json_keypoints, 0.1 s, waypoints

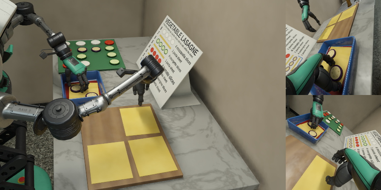R 625 -166 108, 0 0 -100, 9 100 0, 56, tips 15 11 124, 21 82 125, 4 82 125, -13 83 122, -28 84 109. L 411 86 26, 0 -1 -100, -68 73 0, 63, tips 15 -8 125, 24 -86 126, 7 -86 126, -10 -41 65, -22 -39 59. Base. Camera 317 -1045 771, 28 77 -57, 95 -30 6
{"right": {"points": [624.5, -165.6, 227.8, 621.1, -203.7, 107.8, 627.9, -128.0, 107.7], "thumb": [15.0, 11.2, 124.3], "index": [20.5, 82.3, 125.3], "middle": [4.2, 82.3, 125.3], "ring": [-12.5, 83.2, 121.5], "little": [-27.7, 84.4, 109.1]}, "left": {"points": [411.0, 86.7, 145.7, 382.4, 116.3, 25.5, 439.4, 55.5, 25.9], "thumb": [15.1, -7.7, 124.6], "index": [23.8, -85.8, 126.0], "middle": [6.6, -86.3, 125.8], "ring": [-9.7, -40.6, 65.4], "little": [-21.5, -39.1, 59.1]}, "base": [0.0, 0.0, 0.000]}

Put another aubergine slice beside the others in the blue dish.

{"right": {"points": [624.8, -165.5, 228.1, 621.4, -203.6, 108.2, 628.2, -127.9, 108.0], "thumb": [15.0, 10.9, 124.3], "index": [20.5, 82.8, 125.2], "middle": [4.1, 81.7, 125.3], "ring": [-12.6, 83.0, 121.5]}, "left": {"points": [410.0, 86.2, 160.7, 382.6, 116.6, 40.4, 439.1, 55.2, 41.0], "thumb": [14.4, -7.6, 124.6], "index": [23.7, -85.9, 125.9], "middle": [6.6, -86.5, 125.8], "ring": [-9.7, -40.5, 65.0], "little": [-21.4, -39.3, 58.2]}, "base": [-0.1, 0.1, -0.001]}
